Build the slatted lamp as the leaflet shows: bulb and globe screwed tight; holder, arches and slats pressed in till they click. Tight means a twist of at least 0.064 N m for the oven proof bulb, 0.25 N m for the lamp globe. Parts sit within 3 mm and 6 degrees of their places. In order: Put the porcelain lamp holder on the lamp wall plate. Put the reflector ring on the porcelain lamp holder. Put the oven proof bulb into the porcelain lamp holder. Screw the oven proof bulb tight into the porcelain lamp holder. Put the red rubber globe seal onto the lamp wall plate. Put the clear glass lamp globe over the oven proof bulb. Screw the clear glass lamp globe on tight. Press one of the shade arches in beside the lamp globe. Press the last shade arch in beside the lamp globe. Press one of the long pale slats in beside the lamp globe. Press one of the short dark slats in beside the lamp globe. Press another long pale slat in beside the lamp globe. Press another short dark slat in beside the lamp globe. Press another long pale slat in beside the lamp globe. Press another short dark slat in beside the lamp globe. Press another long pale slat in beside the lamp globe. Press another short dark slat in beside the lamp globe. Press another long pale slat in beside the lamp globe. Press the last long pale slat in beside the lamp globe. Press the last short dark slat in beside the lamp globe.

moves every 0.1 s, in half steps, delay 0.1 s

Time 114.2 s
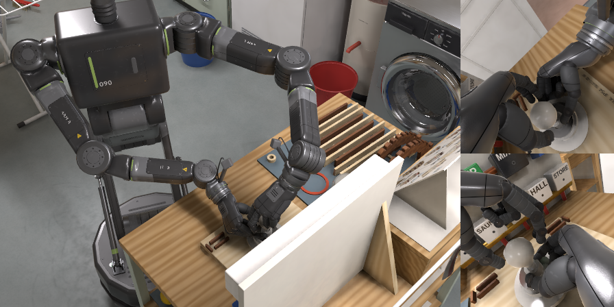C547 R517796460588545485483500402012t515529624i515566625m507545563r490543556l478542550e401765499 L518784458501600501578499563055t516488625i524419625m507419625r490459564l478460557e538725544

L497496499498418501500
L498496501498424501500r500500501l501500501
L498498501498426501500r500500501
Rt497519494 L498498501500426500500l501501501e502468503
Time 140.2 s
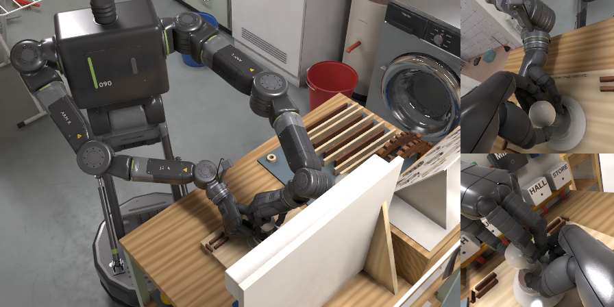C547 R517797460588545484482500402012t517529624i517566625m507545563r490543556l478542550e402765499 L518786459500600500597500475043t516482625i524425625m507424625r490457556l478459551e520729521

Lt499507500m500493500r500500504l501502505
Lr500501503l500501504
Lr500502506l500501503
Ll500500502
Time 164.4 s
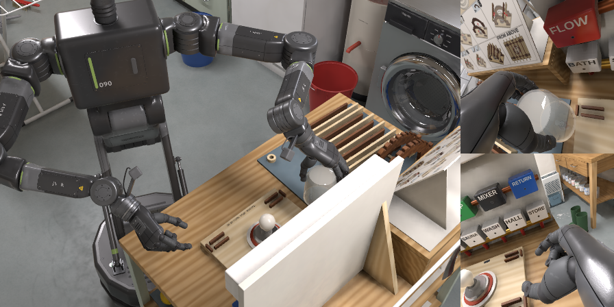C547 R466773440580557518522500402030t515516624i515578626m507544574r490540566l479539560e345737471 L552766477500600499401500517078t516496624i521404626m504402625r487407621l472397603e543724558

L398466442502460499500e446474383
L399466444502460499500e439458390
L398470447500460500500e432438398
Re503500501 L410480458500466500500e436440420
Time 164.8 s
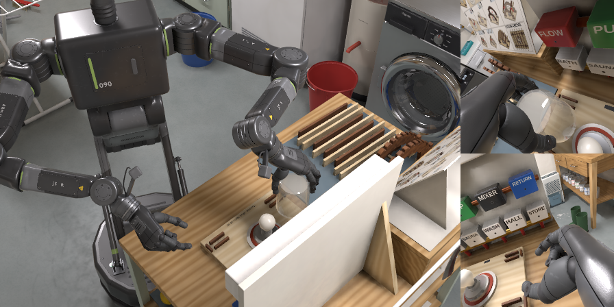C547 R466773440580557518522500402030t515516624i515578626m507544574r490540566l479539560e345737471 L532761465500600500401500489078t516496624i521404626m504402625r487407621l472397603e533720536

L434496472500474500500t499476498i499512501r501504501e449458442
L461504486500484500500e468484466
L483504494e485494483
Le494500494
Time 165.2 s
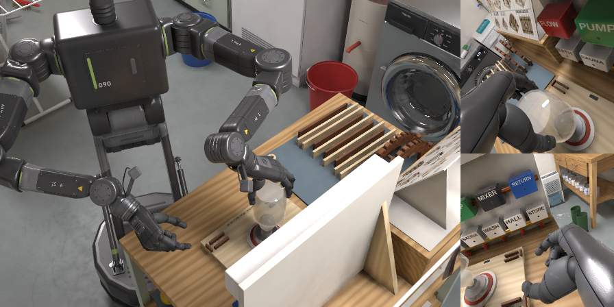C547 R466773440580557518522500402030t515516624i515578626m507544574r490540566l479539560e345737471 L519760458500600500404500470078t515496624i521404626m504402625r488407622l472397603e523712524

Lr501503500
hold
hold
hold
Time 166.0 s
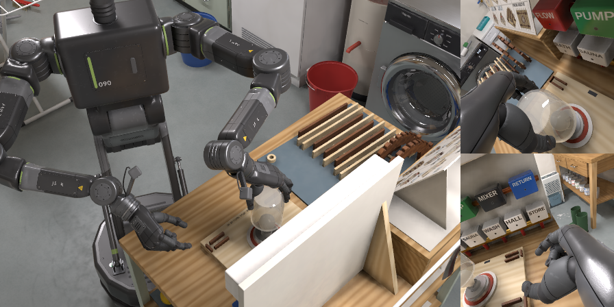C547 R466773440580557518522500402030t515516624i515578626m507544574r490540566l479539560e345737471 L518766458499600502405500470078t515496624i521404626m504402625r488407622l472397603e522711523

L496564500e489510490
L497552502e494522490
L498530504e496516493
hold
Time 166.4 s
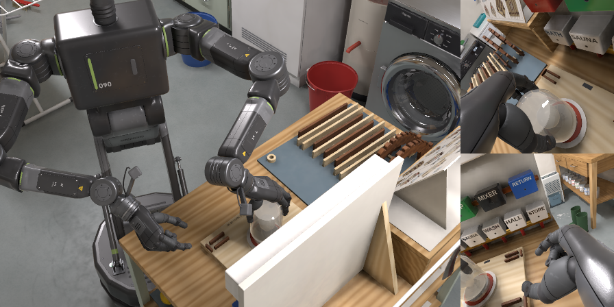C547 R466773440580557518522500402030t515516624i515578626m507544574r490540566l479539560e345737471 L518778458499600502405500470078t515496624i521404626m504402625r488407622l472397603e521712521

L498494501
hold
hold
L498498501
L501502502
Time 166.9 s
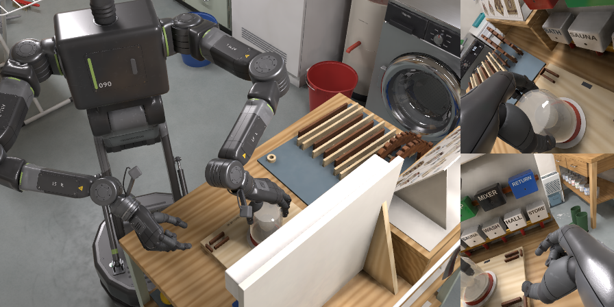C547 R466773440580557518522500402030t515516624i515578626m507544574r490540566l479539560e345737471 L518779458499600502405500470078t515496624i521404626m504402625r488407622l472397603e521713521

L501506502
L501508502
L499508503
L498508501
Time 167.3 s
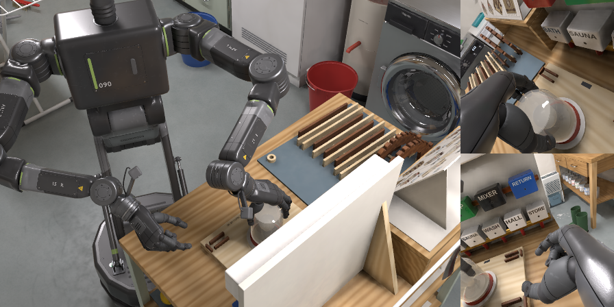C547 R466773440580557518522500402030t515516624i515578626m507544574r490540566l479539560e345737471 L519781458499600502405500470078t515496624i521404626m504402625r488407622l472397603e521714521

L498504501
L498496501t501475499i498511501m500509500
hold
hold
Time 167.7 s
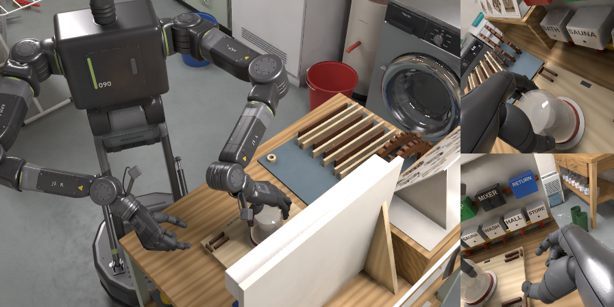C547 R466773440580557518522500402030t515516624i515578626m507544574r490540566l479539560e345737471 L519782458499600502405500470078t514496624i521404626m504402625r488407622l472397603e521715521

hold
hold
hold
L498496501500514500500
L497496502500532500500t502478499i499510501m500508500
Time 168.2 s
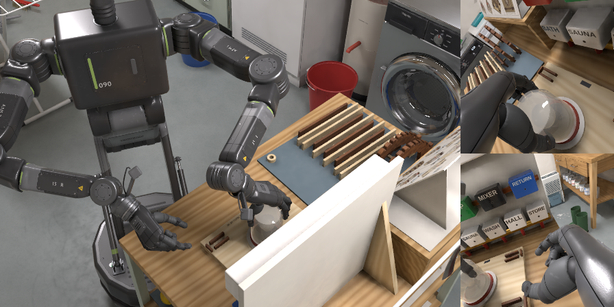C547 R466773440580557518522500402030t515516624i515578626m507544574r490540566l479539560e345737471 L519782458499600502405500470078t514496624i521404625m504402625r488407622l472397603e521714521

L497496502500554500500t502479499r501503500
L497496502500574500500t501481499i500509501m500507500
L498496504500598500500m501507500e549480562
L498496504499614498500t501482500i500508501
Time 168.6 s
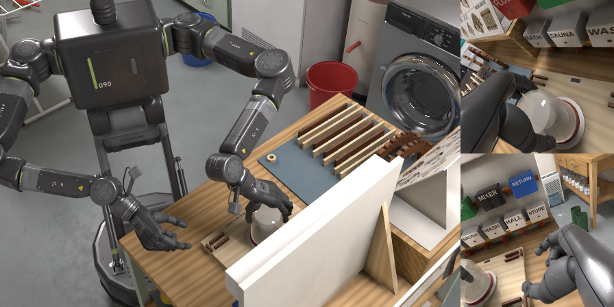C547 R466773440580557518522500402030t515516624i515578626m507544574r490540566l479539560e345737471 L518782458499600503400499502078t515497624i520404625m503403625r487407622l472397603e526713526

L497496507500622500500m501506500
L497494507498622501500i499507501e555498595
L499494505498620501500t500482500i499506501m500505500
L499496505498616501500e532498574
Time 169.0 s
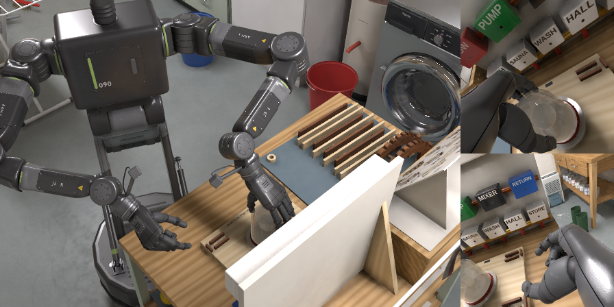C547 R466773440580557518522500402030t515516624i515578626m507544574r490540566l479539560e345737471 L518782459501600503431499573079t516497625i521405626m503403625r488408622l472397603e537711543

L499496505498600501500t499482500
L500496504498586501500t498482500m501505500e511494533
L499496503498574501500
L499496503500570500500
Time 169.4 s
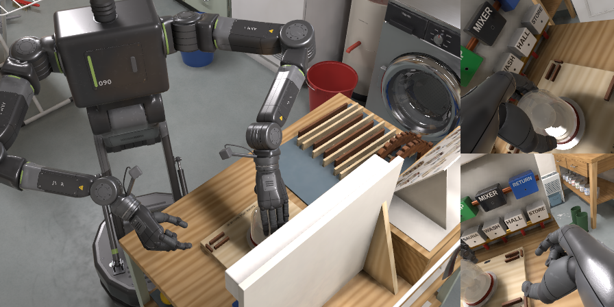C547 R466773440580557518522500402030t515516624i515578626m507544574r490540566l479539560e345737471 L518782460502600501494499600079t516497625i520404626m503403625r488408622l472397603e542710554

L501496502500568500500
Re500500500 L501496502498570501500e503544498
L501496502498568501500
L501496502501576502500
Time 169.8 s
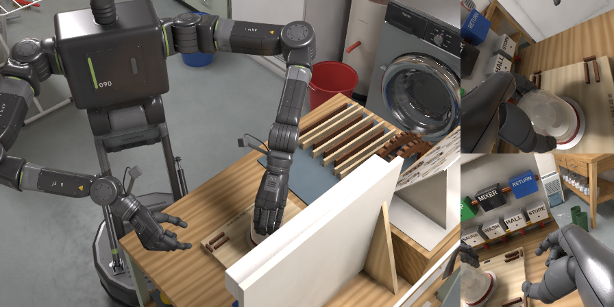C547 R466773440580557518522500402030t515516624i515578626m507544574r490540566l479539560e345737471 L518782460503600500540499592079t516498625i520404626m504403625r488408622l472397603e542714556

L500496500501586502500
L500496500501596502500t497483499i500507501r501502500
L502498499498606501500
L502498499500616500500
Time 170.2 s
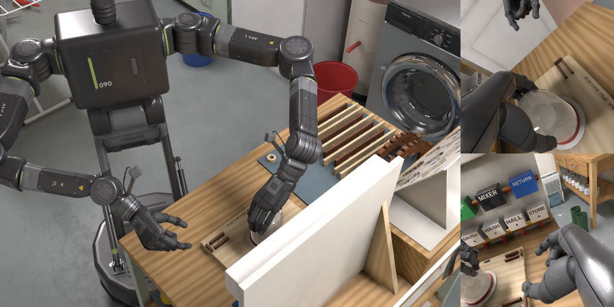C547 R466773440580557518522500402030t515516624i515578626m507544574r490540566l479539560e345737471 L518782460502600499582499557079t516497625i521404626m504403625r488407622l472397603e540722548

L503496498501624502500
L502496496503620501500e393504364
L500496496502598499500
L496496498502572499500t496484499i499508501m500507500
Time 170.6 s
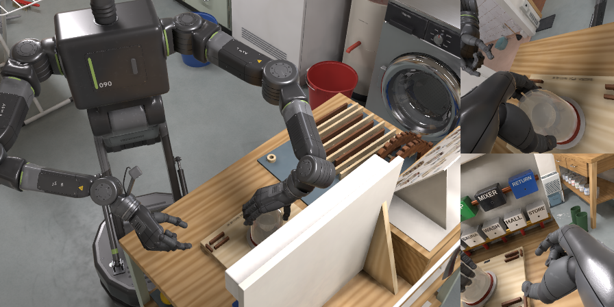C547 R466773440580557518522500402030t515516624i515578626m507544574r490540566l479539560e345737471 L520782460499600497598500480079t516496624i521403626m504402625r488406621l472397603e526725526

L496496500502540499500
hold
hold
hold
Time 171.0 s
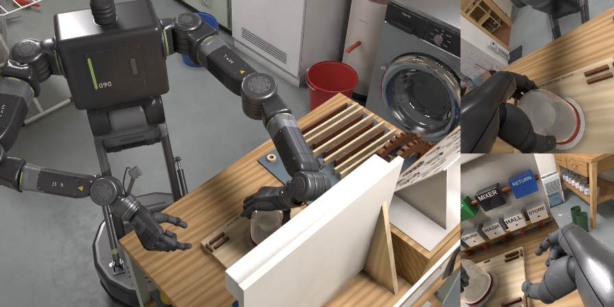C547 R466773440580557518522500402030t515516624i515578626m507544574r490540566l479539560e345737471 L520782460499600498586500449079t516496624i521403625m504402625r489406621l472397603e514725515

Lt496485500
Lt498493500i500504500m500503500r500501500
Lt501500500i500499500m500499500r500499500
Lt500501500
L494496501500496500500t500501500i500498500m500498500r500498500
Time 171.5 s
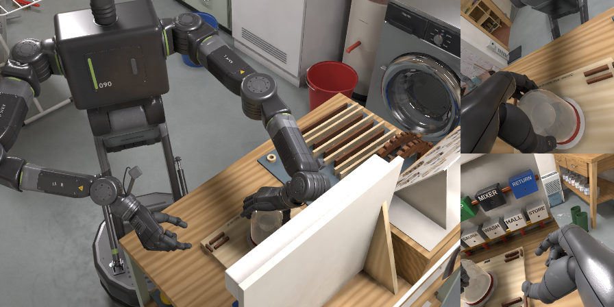C547 R466773440580557518522500402030t515516624i515578626m507544574r490540566l479539560e345737471 L520782460499600498586500449081t517498624i522402625m504401625r488406621l472397603e514725515

L495498503502486499500t499502500i500498500m500498500r500497500
L496498505502470499500t499503500i500497500m500496500r500496500
L497498507502446499500t499513499i499495499m500494500r500492500
L498498508502424499500t499511499i499495499l500499500e578496577
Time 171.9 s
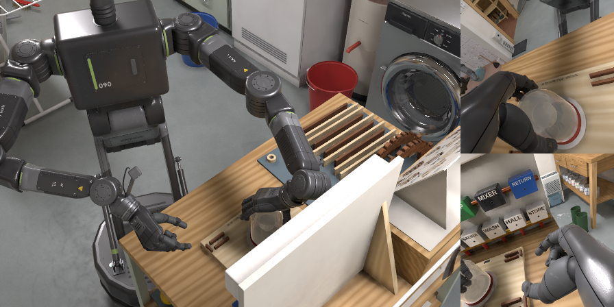C547 R466773440580557518522500402030t515516624i515578626m507544574r490540566l479539560e345737471 L519782460500600499592500461089t516501624i522398625m504398625r488402622l472397603e517725518

L496498509502404499500r499495500
L494496506503388501500t500501500i500499500
L493496504501378502500i500502501m500502500e573488619
L492496502498378501500e558478610
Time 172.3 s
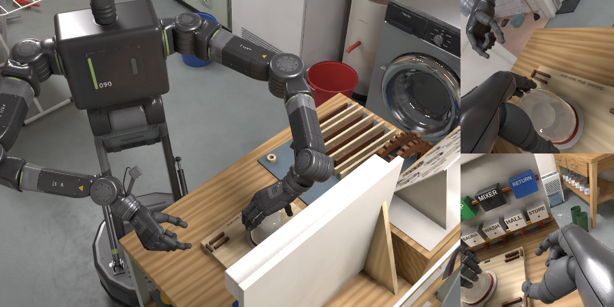C547 R466773440580557518522500402030t515516624i515578626m507544574r490540566l479539560e345737471 L519783460501600501597499526096t515511623i521394624m504394625r487395622l472397603e533725536

L489496502498392501500l500498499e540466586
L491496501498404501500e525468562
L493498500498414501500e515466540
L495498499498422501500
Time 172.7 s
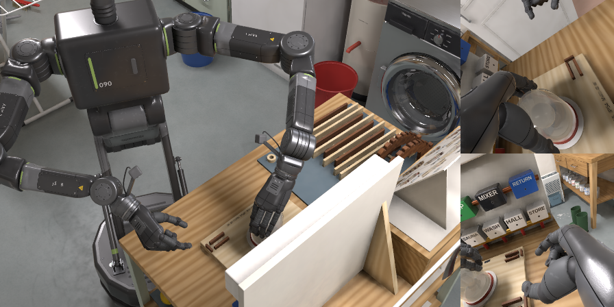C547 R466773440580557518522500402030t515516624i515578626m507544574r490540566l479539560e345737471 L518783460500600502556498583096t515511623i521396625m504396625r487395622l472396602e542719553

L493496500498428501500l500501500
L494498501500430500500l500501501e501486506
L494496501500426500500
L496496498500422500500l500501501
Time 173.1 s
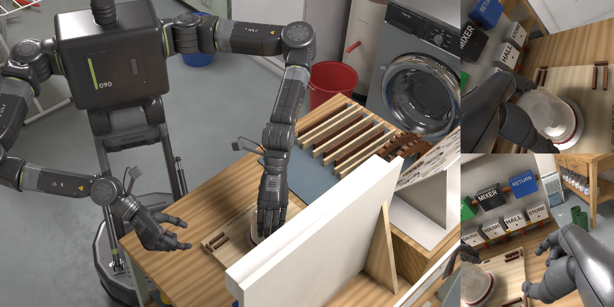C547 R466773440580557518522500402030t515516624i515578626m507544574r490540566l479539560e345737471 L518783460499600501510499599096t515511623i521396625m504396625r487395622l472396603e543714557

L495494496497418499500l500501500
L496496493499408498500
L497496495499394498500
L499496494500382500500
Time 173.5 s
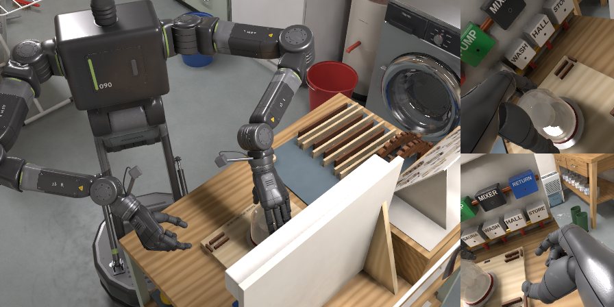C547 R466773440580557518522500402030t515516624i515578626m507544574r490540566l479539560e345737470 L518782460499600500453499588096t515511623i521396625m504396625r487395622l472400605e541714552

L500498496500378500500
L500498496502376499500e440504399
L501498497503376498500
L501498497502376499500
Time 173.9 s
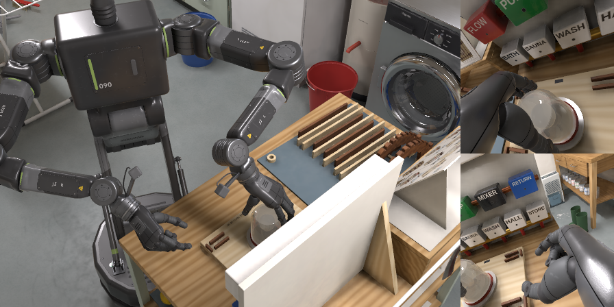C547 R466773440580557518522500402030t515516624i515578626m507544574r490540566l479539560e345737471 L518782459499600499404499527096t515511623i521396625m504396625r487395622l473401605e533715536

L501502502503378501500e430526418
L502500503503378501500e427510425
L502498503503378501500e421492431
L501496502502392499500e427492444
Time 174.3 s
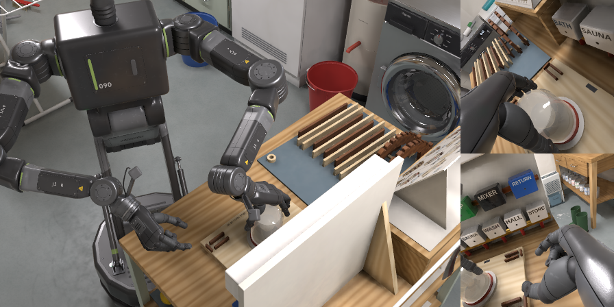C547 R466773440580557518522500402030t515516624i515578626m507544574r490540566l479539560e345737471 L519783459500600500415499447096t515511623i521396625m504396625r487395622l473401605e520718520

L501496502499414498500e442498458
L502500503500446500500
hold
hold
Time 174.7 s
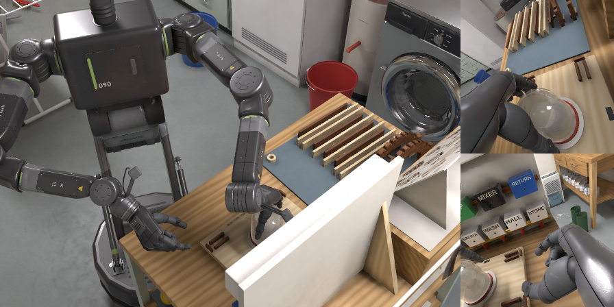C547 R466773440580557518522500402030t515516624i515578626m507544574r490540566l479539560e345737471 L519782458500600500453500412096t515511623i521396625m504396625r487395622l473401605e509717512

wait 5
L499498503
hold
hold
Li500502500m500501500l499499500
Lt500496501i500506501m500506500r500505500l500506503
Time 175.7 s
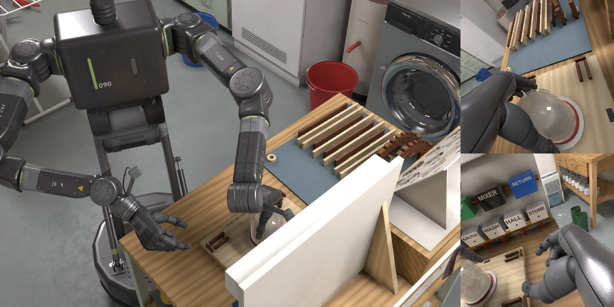C547 R466773440580557518522500402030t515516624i515578626m507544574r490540566l479539560e345737471 L519782458500600500453500412096t515511623i521396625m504396625r487395622l473401605e509717511

Li500506500l500505502
Lt500495500i500505500m500506500r500505500
Lt500495500i500504500m500506500r500505500l500505502
L498496501t500495500i500499500m500501500r500505500l500506501
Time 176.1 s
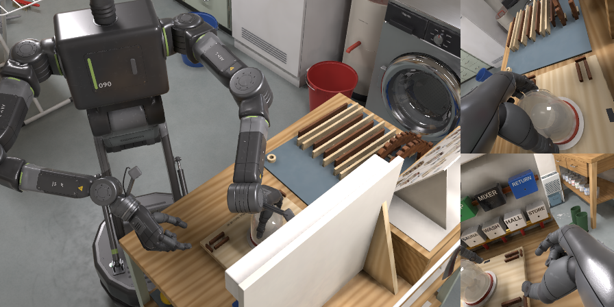C547 R466773440580557518522500402030t515516624i515578626m507544574r490540566l479539560e345737471 L519783459500600500453500412089t515506624i521403625m504401625r487400622l473408608e509717511

L498496501t500494500r500505500
Lt500495500i500499500r500505500l500504500
Lt500495500r500505500l499504500
Lt500495500r500501500l499505500
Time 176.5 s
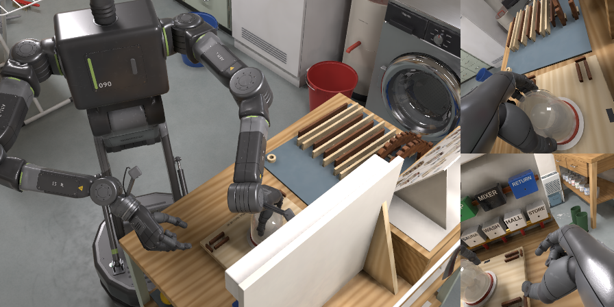C547 R466773440580557518522500402030t515516624i515578626m507544574r490540566l479539560e345737471 L519782458500600500453500412083t515499624i521402625m504402625r487406622l473414609e509717511

Lt500497500i500502500m500502500l500495500
Lt500492501i500506501m500504501r500502500l500489498
Lt500486500i500508501m500505500
Lt500484500i500508501m500506500r500503500
